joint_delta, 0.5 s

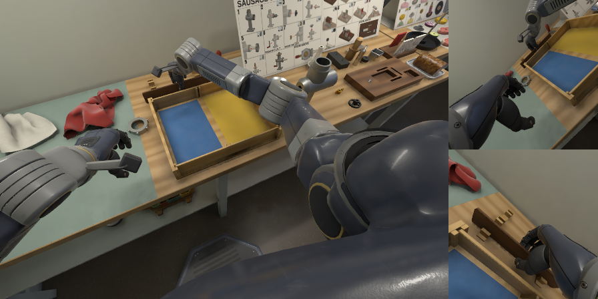R joints 16 70 -68 45 46 -51 22, 740 -126 907, 9 1 -100, 99 15 9, 25, tips 15 27 124, 21 67 125, 4 68 125, -13 67 122, -27 70 109. L joints 42 61 -72 134 37 -99 53, 401 95 1021, 14 -4 -99, -96 26 -14, 60, tips 15 -9 124, 21 -84 125, 4 -84 125, -12 -85 121, -28 -87 109. Torso joints 579. Base. Head -25 58. Camera 97 -29 1425, 48 -22 -85, -42 -91 0

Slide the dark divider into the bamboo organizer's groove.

R500500500500500500500488t500506499i500495499m500496500r500497500l500496500 L500500500500500500500501t500500500i500501500m500500500r500500500l500500500 B500500500 E500499
